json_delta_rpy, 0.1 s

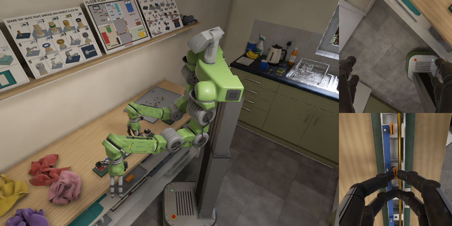R 457 -104 945, -1 0 -100, -77 64 0, 0, tips 18 -7 146, 18 8 146, -18 5 145, -18 -5 145. L 480 422 1146, 0 0 -100, 0 -100 0, 126, tips 18 74 147, 18 -74 147, -18 -74 147, -18 74 147. Base. Camera 311 1092 2068, -6 -80 -60, -100 4 5

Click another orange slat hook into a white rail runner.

{}
